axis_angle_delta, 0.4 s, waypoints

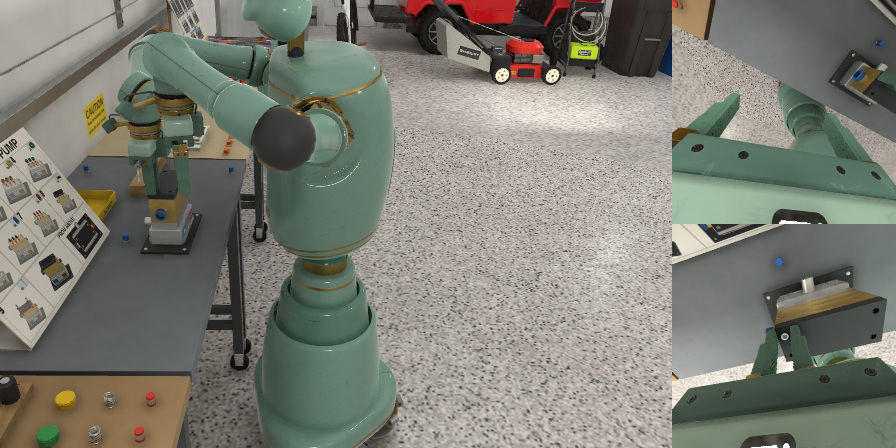R 420 67 1005, 0 0 -100, -27 -96 0, 18. L 350 271 1122, 0 0 -100, 5 -100 0, 110. Base. Camera 331 1276 1567, -24 -84 -49, -97 25 4

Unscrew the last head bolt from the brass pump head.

right position: -0.1 0.0 0.0; rotation: 0.00 0.00 -1.00 48.8
left position: 0.0 0.0 0.0
base: 0.0 0.0 0.0
